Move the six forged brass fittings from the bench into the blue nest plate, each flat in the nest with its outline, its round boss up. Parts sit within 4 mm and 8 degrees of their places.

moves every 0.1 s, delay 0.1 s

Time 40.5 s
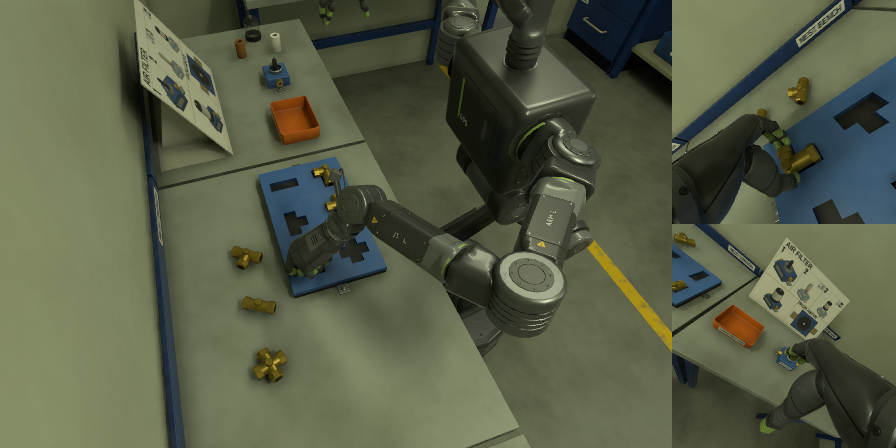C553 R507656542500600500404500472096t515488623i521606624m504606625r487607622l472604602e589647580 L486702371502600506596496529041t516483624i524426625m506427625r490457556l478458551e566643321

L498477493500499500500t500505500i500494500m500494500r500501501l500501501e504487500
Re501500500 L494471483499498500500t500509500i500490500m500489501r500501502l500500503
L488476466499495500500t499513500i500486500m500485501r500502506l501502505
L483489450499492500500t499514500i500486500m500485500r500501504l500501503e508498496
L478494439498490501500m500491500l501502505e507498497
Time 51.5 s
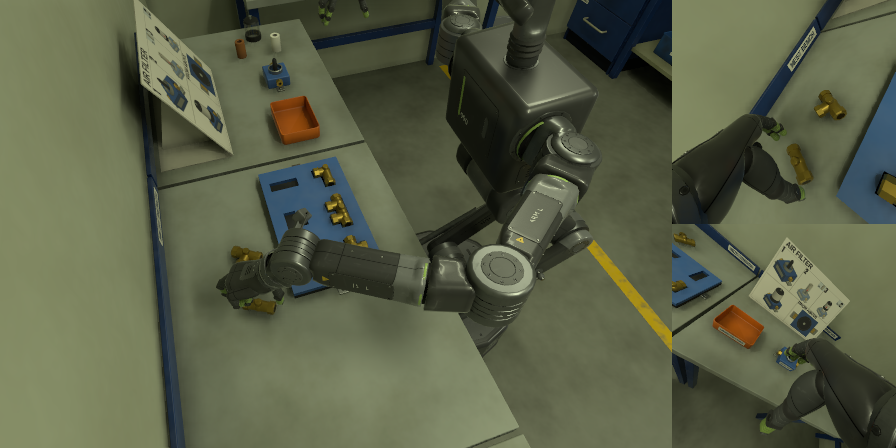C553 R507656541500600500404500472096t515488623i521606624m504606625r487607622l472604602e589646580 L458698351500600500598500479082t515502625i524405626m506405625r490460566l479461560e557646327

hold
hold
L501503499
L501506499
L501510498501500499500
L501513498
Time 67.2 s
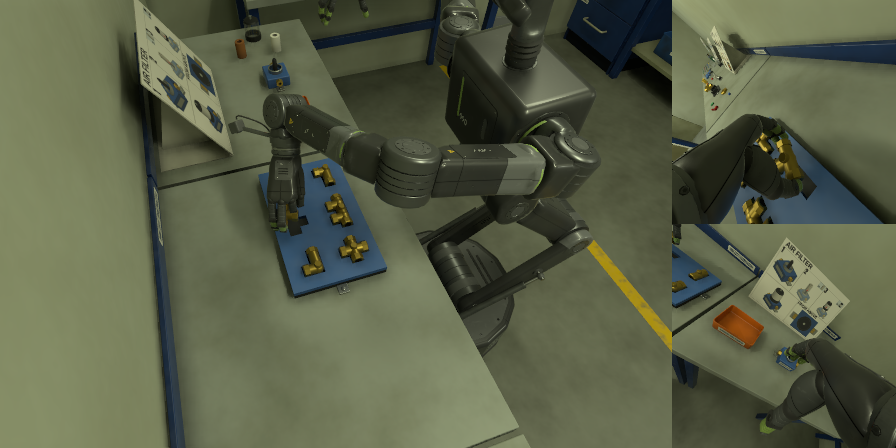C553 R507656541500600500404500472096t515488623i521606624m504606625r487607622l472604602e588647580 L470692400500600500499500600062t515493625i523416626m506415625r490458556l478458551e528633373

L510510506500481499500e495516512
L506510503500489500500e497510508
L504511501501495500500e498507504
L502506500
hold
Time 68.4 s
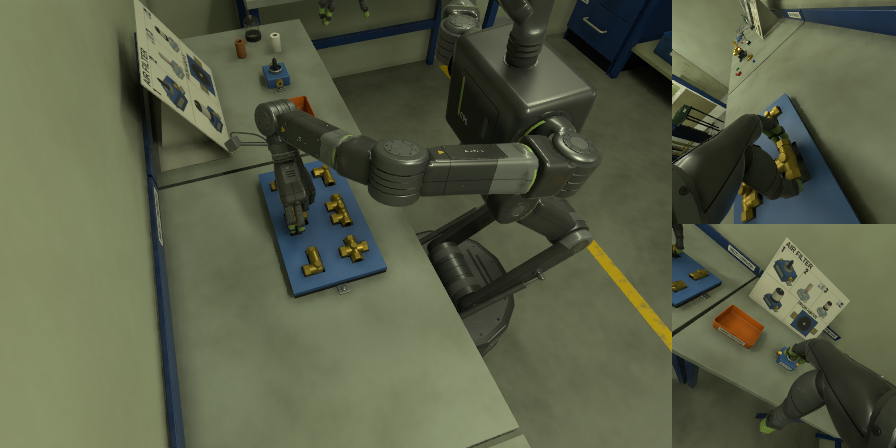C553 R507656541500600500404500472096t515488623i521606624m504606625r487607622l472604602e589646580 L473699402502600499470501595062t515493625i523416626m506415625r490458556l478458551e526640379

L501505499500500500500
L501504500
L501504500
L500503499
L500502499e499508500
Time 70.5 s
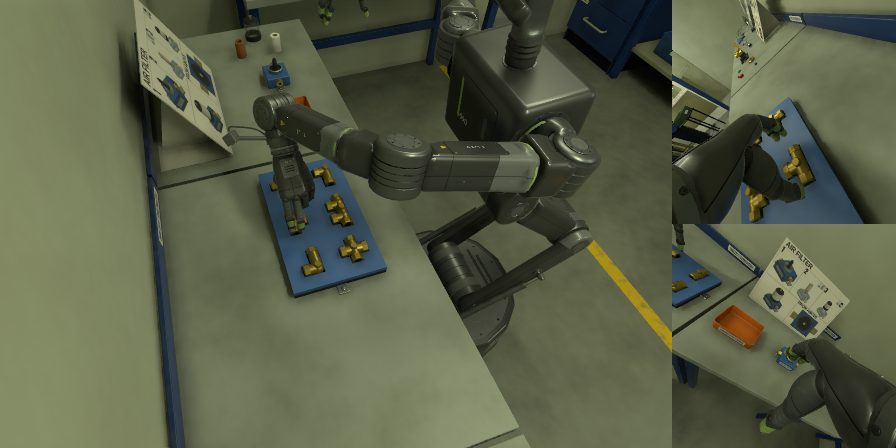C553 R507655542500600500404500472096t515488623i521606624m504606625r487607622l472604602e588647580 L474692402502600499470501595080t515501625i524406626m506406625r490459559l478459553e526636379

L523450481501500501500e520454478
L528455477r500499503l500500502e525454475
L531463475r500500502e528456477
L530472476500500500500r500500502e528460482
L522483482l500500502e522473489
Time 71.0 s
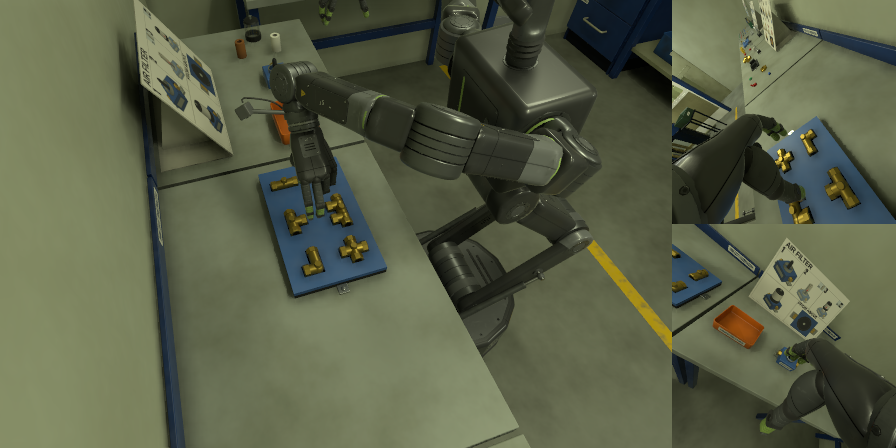C553 R507656541500600500404500472096t515488623i521606624m504606625r487607622l472604602e589646580 L486669392500600500471500596081t515502625i524406626m506405625r490459564l478460558e537613368

L514489488r500500501e515482494
L506496494
Ll501501501
hold
hold
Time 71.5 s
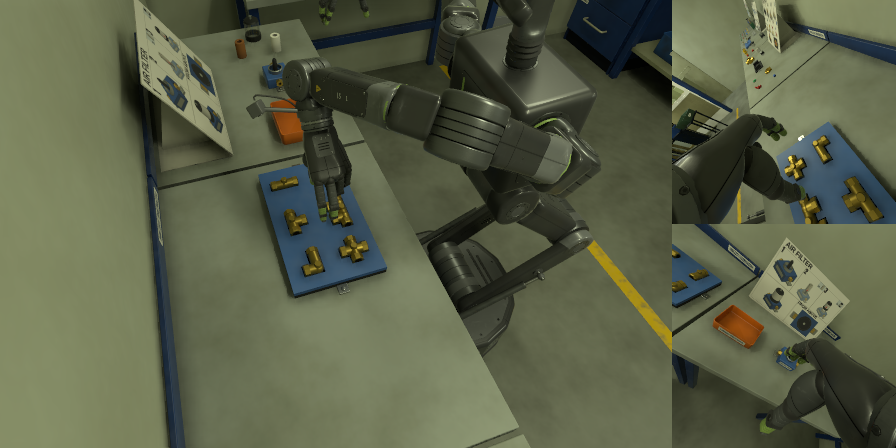C553 R507656542500600500404500472096t515488623i521606624m504606625r487607622l472604602e589647580 L491666388500600500471500596081t515502625i524406626m506405625r490459566l479461560e544604365

hold
hold
hold
hold
hold
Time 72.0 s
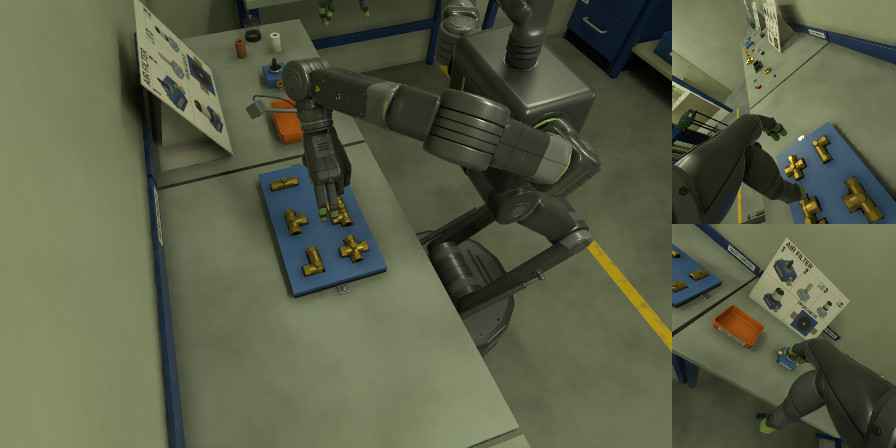C553 R507656541500600500404500472096t515488623i521606624m504606625r487607622l472604602e589647580 L491666388500600500471500596081t515502625i524406626m506405625r490459566l479461560e544604365

hold
hold
hold
hold
hold
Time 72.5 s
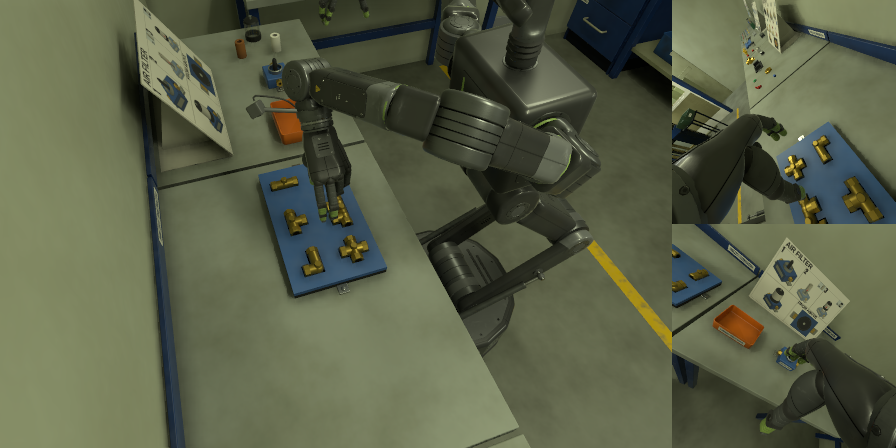C553 R507656541500600500404500472096t515488623i521606624m504606625r487607622l472604602e589647580 L491666388500600500471500596081t515502625i524406626m506405625r490459566l479461560e544605365

done
